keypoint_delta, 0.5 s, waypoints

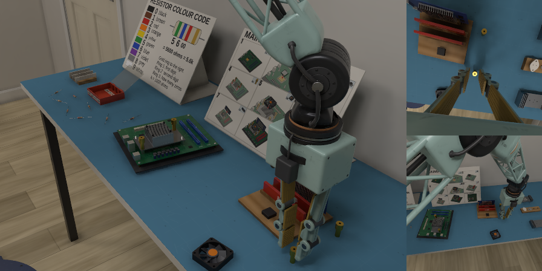R 172 579 584, 0 100 0, 61 0 -79, 30. Camera 632, 0 51 86, 100 0 0

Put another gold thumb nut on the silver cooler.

R501501497
